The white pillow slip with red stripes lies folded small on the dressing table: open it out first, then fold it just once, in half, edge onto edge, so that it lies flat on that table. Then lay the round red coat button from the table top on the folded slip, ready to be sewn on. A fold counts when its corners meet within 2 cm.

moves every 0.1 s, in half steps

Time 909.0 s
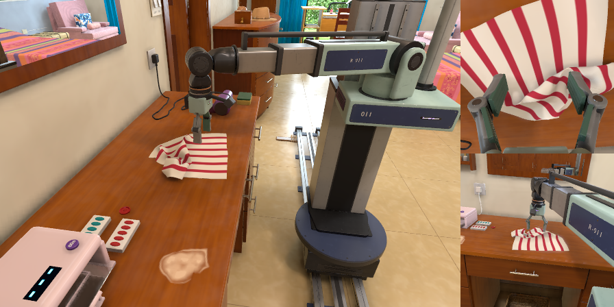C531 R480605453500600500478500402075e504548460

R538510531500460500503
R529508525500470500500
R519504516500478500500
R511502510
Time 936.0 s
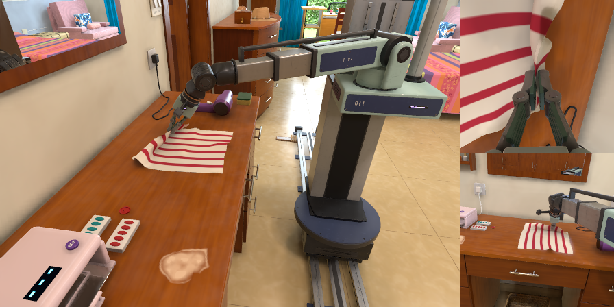C531 R451613480445583508418444512003e504563483

R568498489505500532500
R569502491504498530500
R569504493504498526500
R569504493504500526500
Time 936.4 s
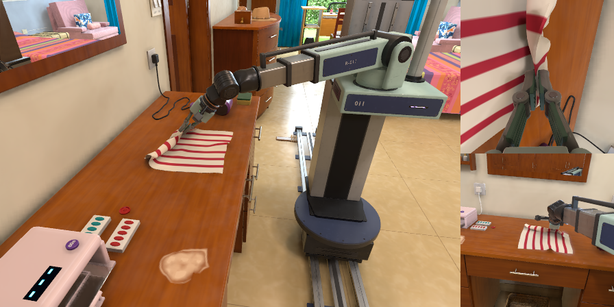C531 R462613479432573510428431510003e522568482

R569504493503500524500
R568506492503500524500
R560504494502500520500
R546504495502500515500
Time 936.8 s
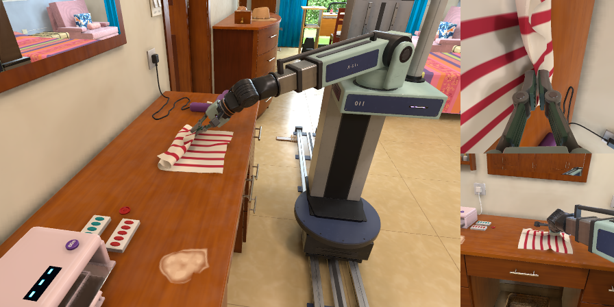C531 R471614478424565511436424509003e537573481

R528502497
hold
R504502500501500502500
hold
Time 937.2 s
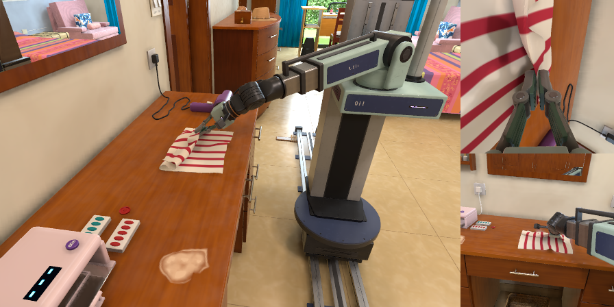C531 R474614478422562511439421509003e541574481

hold
hold
hold
R513506499499500503500
R527512498
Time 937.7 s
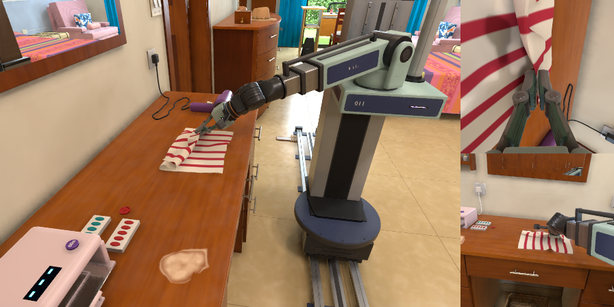C531 R475615477422561511440421509003e542574481

R542520496500500504500
R550522493500500504500
R554526493500500504500
R554526493500500504500
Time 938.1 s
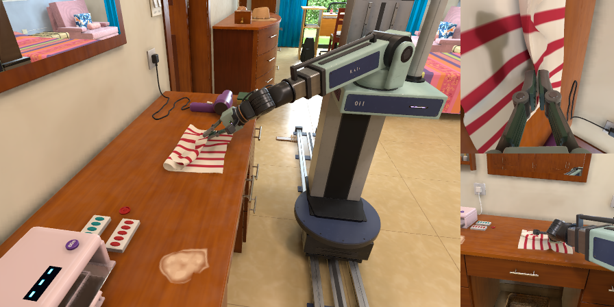C531 R483618477420559512442419509003e549578480

R547524493500500504500
R536518494
R521510496501500502500
R512506500
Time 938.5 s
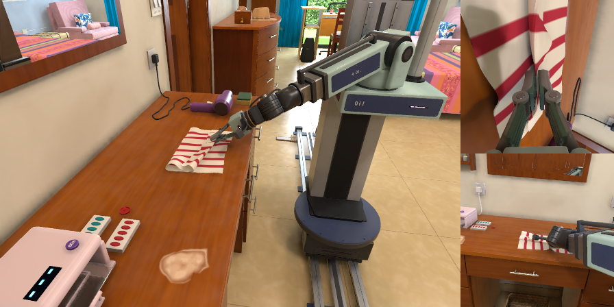C531 R488621476419557512443418509003e556581480

hold
hold
hold
R499500498500498500519
hold
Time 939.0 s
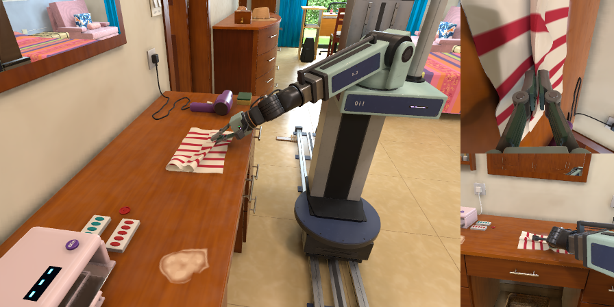C531 R489621476419558512443418508003e556581480

hold
R504500500500502500513
R515492498
R533478496500502500504
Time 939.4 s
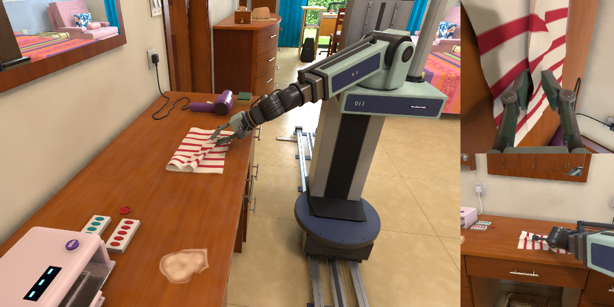C531 R489621476419557512443418508024e557581480

R550456493
R551448492
R536458494
hold
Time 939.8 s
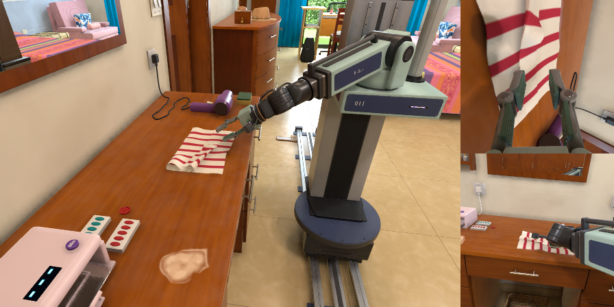C531 R496614475419557512443418509031e564575480

hold
hold
hold
R497490499497502495535
R496476498492504486509
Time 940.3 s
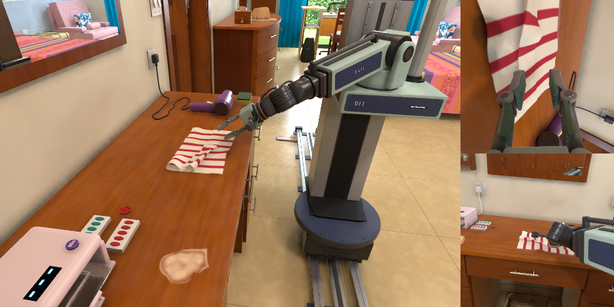C531 R497613474419558512443418509030e564574480

R488460496485508476500
R480450494481512469500
R474456492479520469500
R473468491477528474497
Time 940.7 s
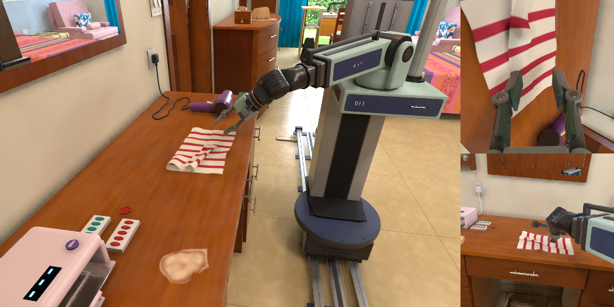C531 R494606474429569511433428519040e557563479

R474484492478536479500
R474492492480540482507
R471496492481542484500
R468498494481544484503
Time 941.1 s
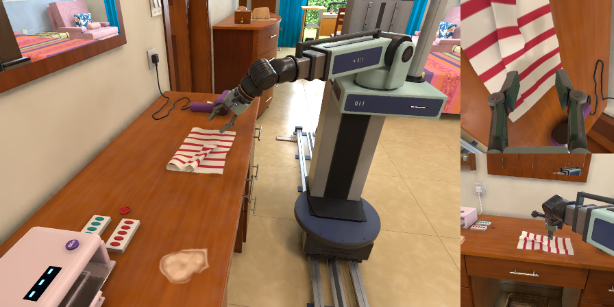C531 R490604472440578516432440541047e547558475

R465500493481544484500
R463500492481544484504
R463502492481542484500
R463502492481542484503
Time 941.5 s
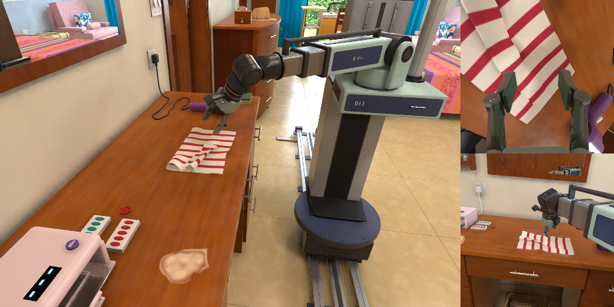C531 R485604471452585520439451562054e535555471

R463502492481542484500
R463500492481542484504
R463500492481542484500
R464502494479544485503
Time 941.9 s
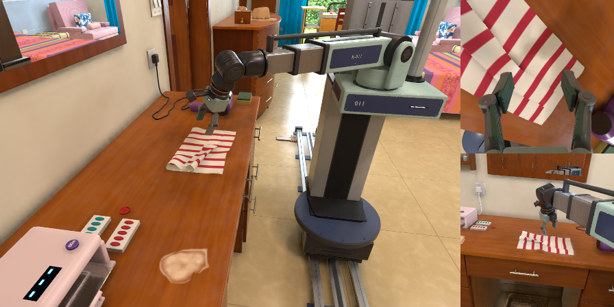C531 R479604470464591520452464580061e522552469

R464502494479544485500
R464502494481544484504
R464502494481542484500
R462502495480542482503
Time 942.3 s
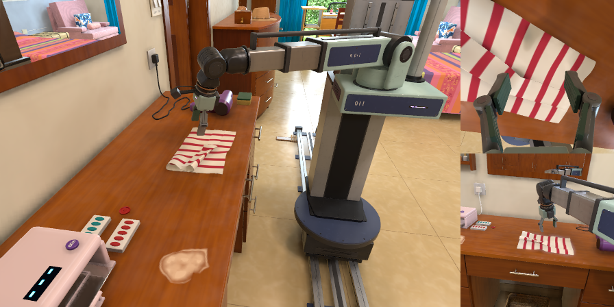C531 R473604469477596517470476592068e509550469

R462502495480542482500
R462500495481542484503
R464502494481542484500
R465502496479542485503
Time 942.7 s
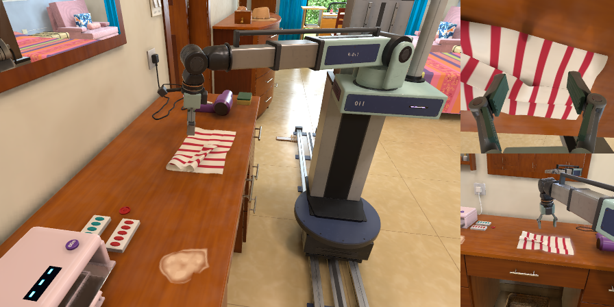C531 R467604468489599510491489599074e497549471

R466502495482538485500
R469502495483534487500
R477500497488526491500
R485500498491518494500
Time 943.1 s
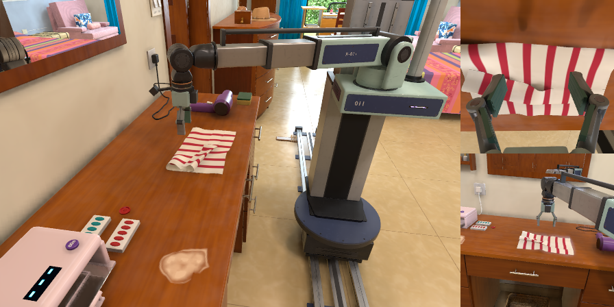C531 R462605467498600502510498599077e487549474

R493500500495510496500
R496500500
hold
hold
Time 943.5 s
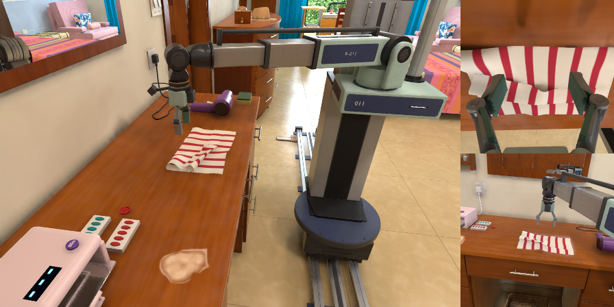C531 R461605467500600500514500599077e485548475

hold
R500516500
R498534501
R498562504500498500500
R496580505
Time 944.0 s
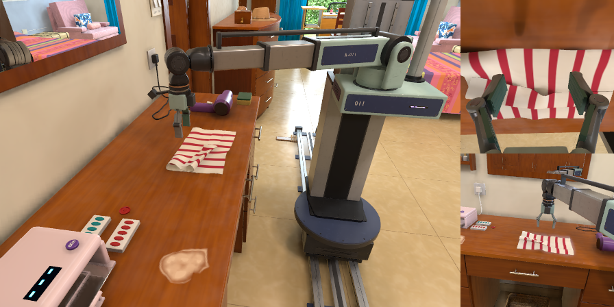C531 R461609467500600500514500599077e485552475

R498584504
R498576504500498500500
R499558503
R499540503
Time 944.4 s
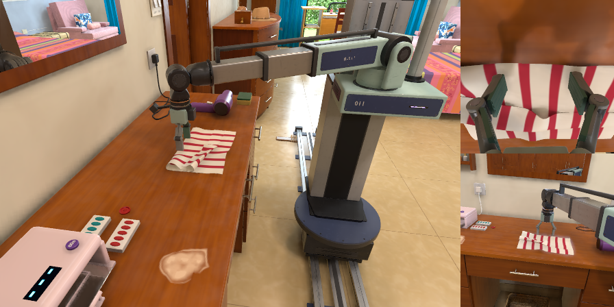C531 R461620468500600500513500599077e485563475

R500524500
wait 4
R500504500
hold
hold
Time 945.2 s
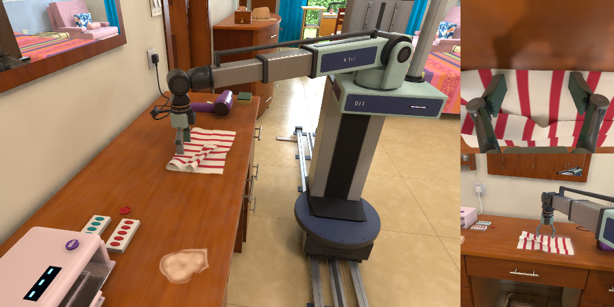C531 R461624468500600500513500599078e485565476

R509504506
R524504516
R546504530
R566504544
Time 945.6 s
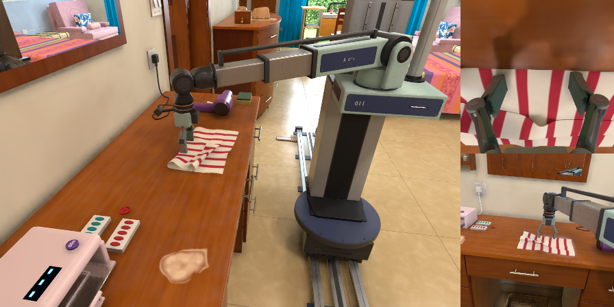C531 R465624471500600500513500599078e487565477

R581506552
R587504555
R590506553
R596506550
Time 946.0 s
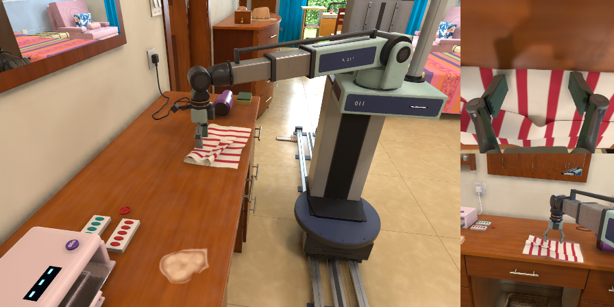C531 R478624479500600499513501599077e500565485

R600506542
R609506532
R613506525502502499500
R616506518
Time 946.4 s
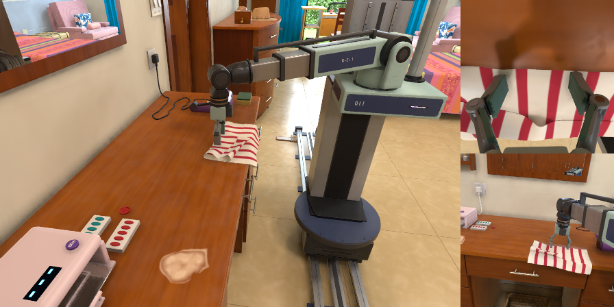C531 R492624484499600499513501599077e516565491

R616506514
R612506511
R598506511
R575506508
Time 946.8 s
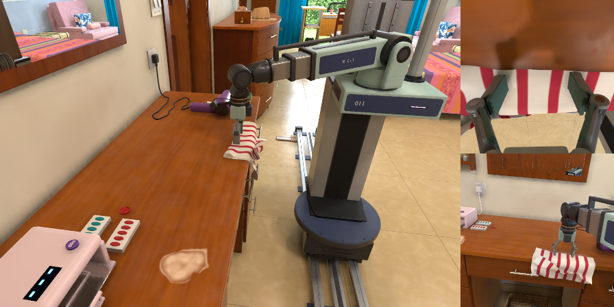C531 R510624486499600500514500599077e533565493

R550506505
R527506502
hold
hold
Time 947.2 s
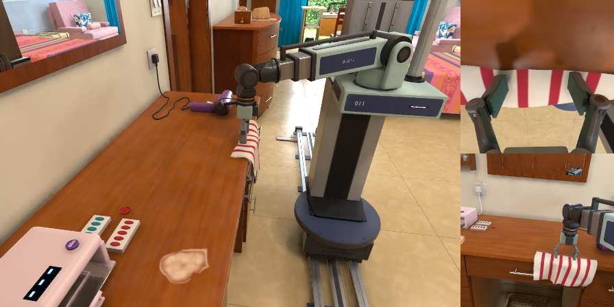C531 R515624487500600500514500599077e539564494

hold
hold
hold
hold
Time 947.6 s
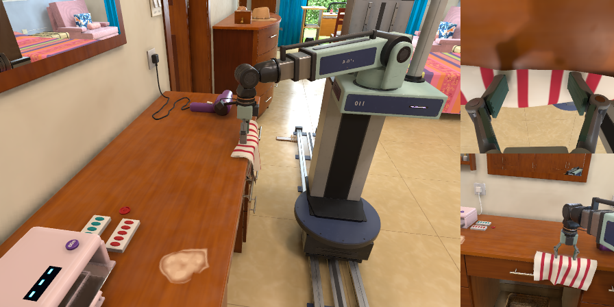C531 R515624487500600500514500599077e539564494

hold
hold
hold
hold
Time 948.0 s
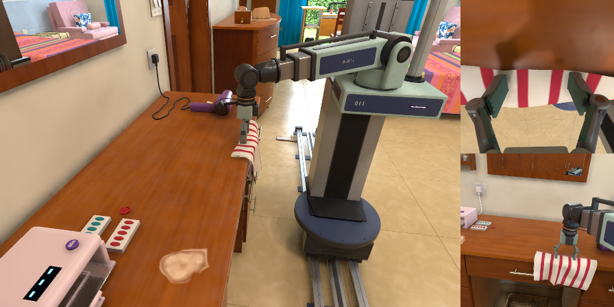C531 R515624487500600500514500599077e539564494

hold
hold
hold
hold
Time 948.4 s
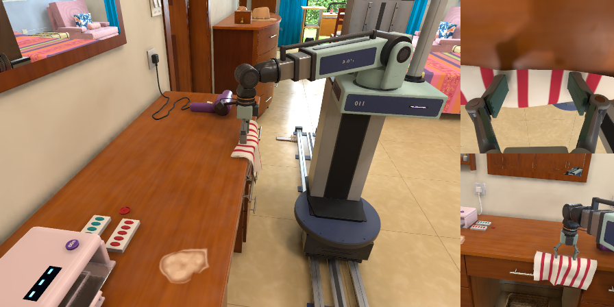C531 R515624487500600500514500599077e539564494

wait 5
R500504500500502500500
R485504498
R466504495
R444506492
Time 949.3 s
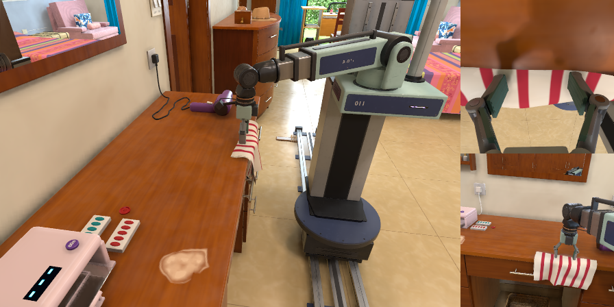C531 R513624487500600500515500599077e537564494

R427506491
R417506490
R412506490500502500500
R411506488
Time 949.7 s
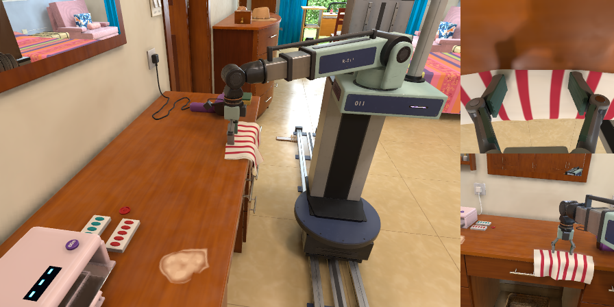C531 R502624485500600500515500599078e526565492

R411506488
R411506488
R412506490
R414506489
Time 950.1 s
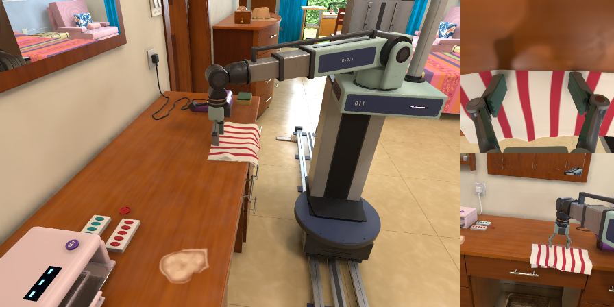C531 R489624483501600500516500599078e512565490

R414506489499502503500
R413506487
R411506488
R411506488500502500500
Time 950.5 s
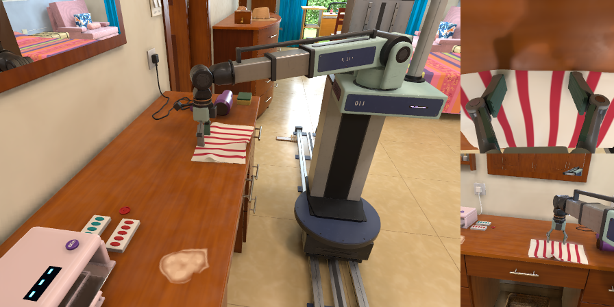C531 R477624482500600500517500599078e500565488

R411506488
R414506489
R417506490
R429506491
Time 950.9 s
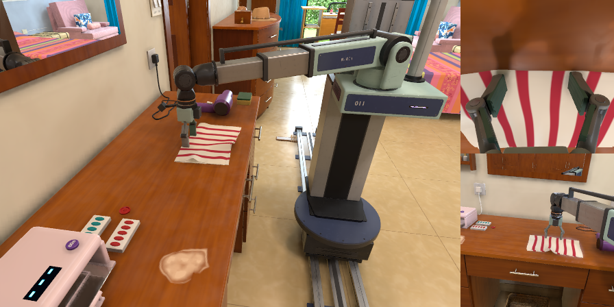C531 R463624480501600500517500598078e486565486

R445506494
R466506495
R482506497
hold
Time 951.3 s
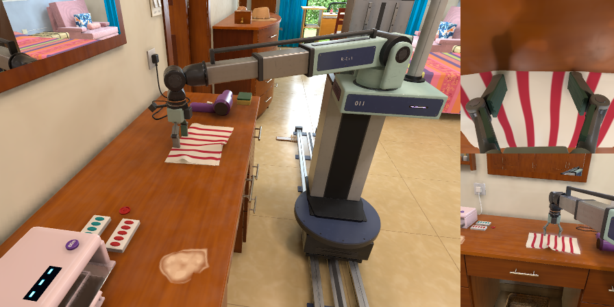C531 R456624479501600500517500598078e480565485

hold
hold
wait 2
R497484499
R499462498
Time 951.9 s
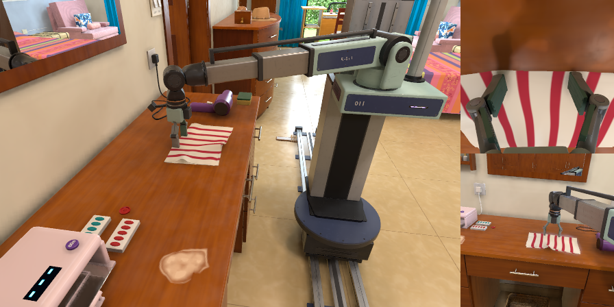C531 R456623479500600500517500598077e480565485

R501440490500494500500
R506432480500484500500
R505446474500472500500
R505464474500460500497
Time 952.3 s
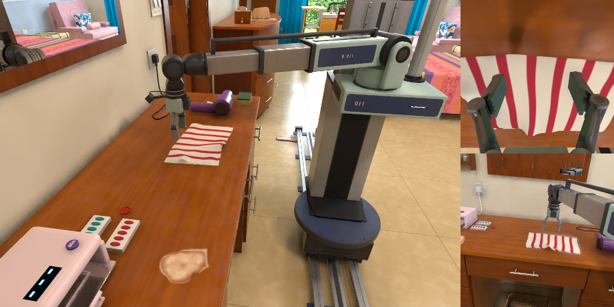C531 R456614477500600500511500599077e480557483

R507480473500454500500
R508486471500450500500
R509488469500450500500
R510488466500448500500
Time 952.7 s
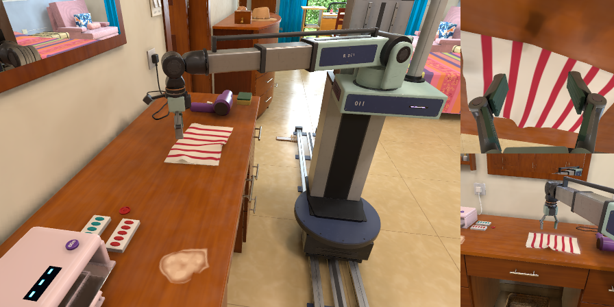C531 R457611472500600500481500598074e481554479

R509490464500448500500
R509490464500448500500
R509490464500450500497
R509490464498450501500
